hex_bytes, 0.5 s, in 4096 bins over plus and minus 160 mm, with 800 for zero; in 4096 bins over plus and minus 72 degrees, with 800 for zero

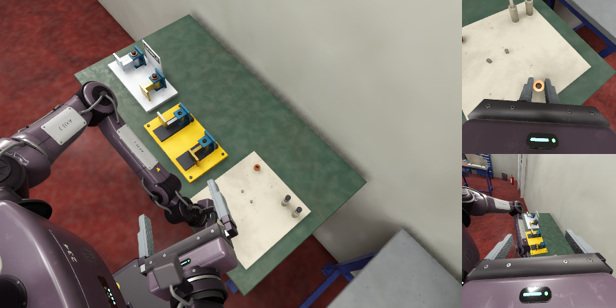R -61 467 134, -27 36 89, 87 -30 39, 110. L 26 1015 233, 66 75 -1, -1 0 -100, 22. Camera 1929, 4 90 43, 100 -4 0

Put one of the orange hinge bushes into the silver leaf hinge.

8008028028008008000007DB49F5DA89D7FA74AFFF
